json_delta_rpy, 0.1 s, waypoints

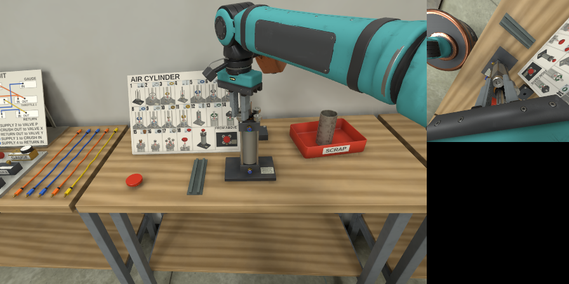R 562 169 226, 0 0 -100, 82 58 0, 23. Base. Camera -18 317 539, 83 -10 -56, -17 -98 -9

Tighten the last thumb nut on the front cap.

{"arm": {"position": {"x": 4.1, "y": 1.9, "z": 0.9}, "rotation": {"roll": -0.1, "pitch": 0.0, "yaw": -49.5}, "grip": 0.15}, "base": {"forward": -0.2, "left": 0.5, "turn_left": 0.0}}
